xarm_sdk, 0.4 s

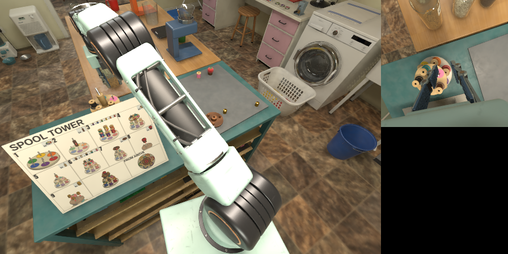R 695 257 173, 20 3 -98, 17 -99 0, 40. Base. Head -18 54. Camera -11 113 696, 56 -18 -81, -30 -95 0
arm.set_servo_cartesian([694.7, 256.7, 172.9, 179.8, -11.8, 9.7])
arm.set_gripper_position(248)
base.move(0.0, 0.0, 0.0)
head.move(-17.6, 54.4)

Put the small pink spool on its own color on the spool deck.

arm.set_servo_cartesian([716.4, 163.7, 156.8, 179.8, -15.9, 10.1])
base.move(-0.1, 0.1, 0.0)
